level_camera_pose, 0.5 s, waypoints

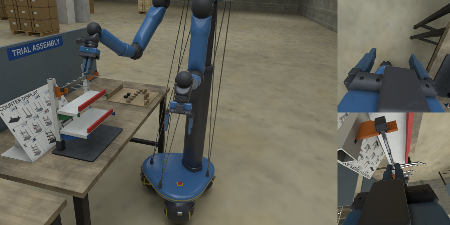R -409 419 1355, -13 88 -45, 96 1 -27, 12. L 66 574 1050, -8 94 -34, -99 -3 17, 94. Base. Camera 1537, 2 42 91, 100 -4 0
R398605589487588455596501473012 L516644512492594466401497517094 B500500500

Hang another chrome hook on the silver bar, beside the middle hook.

R397608589487588455596501473000
